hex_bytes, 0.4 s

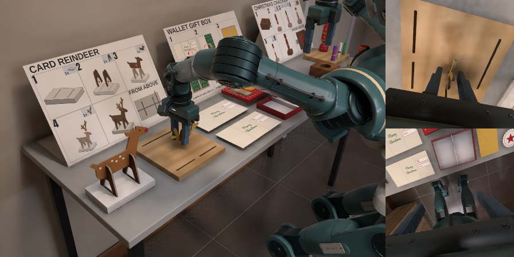R 393 337 1064, 0 100 0, 76 0 65, 110. L -31 571 888, 0 100 0, -72 0 69, 32. Base. Camera 615, 1 52 86, 100 -1 0

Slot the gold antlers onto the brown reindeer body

8008008008008008000007FE8007FC800800800FFF800800800
